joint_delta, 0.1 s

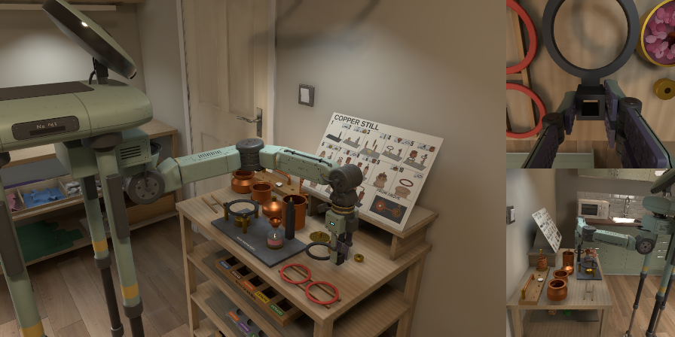R joints 7 95 88 80 -94 -93 2, 631 -434 66, 0 0 -100, 100 2 0, 27. Torso joints 621. Base. Camera -121 -1011 715, 56 74 -38, 80 -61 0

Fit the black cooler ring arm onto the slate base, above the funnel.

R482517477515485476480490
